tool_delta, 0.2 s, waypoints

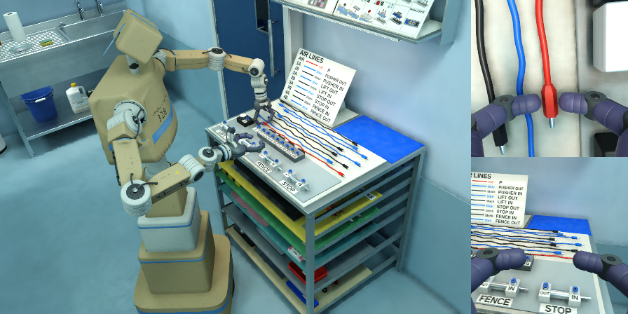R -7 856 1301, 76 14 63, 64 0 -77, 40, tips 0 -28 130, 0 28 131. L 35 1141 1866, 6 99 -12, -87 -1 -49, 14, tips 0 16 130, 0 -15 130. Base. Camera 1157, -6 58 81, 99 10 0

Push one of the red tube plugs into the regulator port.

R500500500500500500501t500500500i500500500 L500500502500500500501t500499500i500500500 B500500500
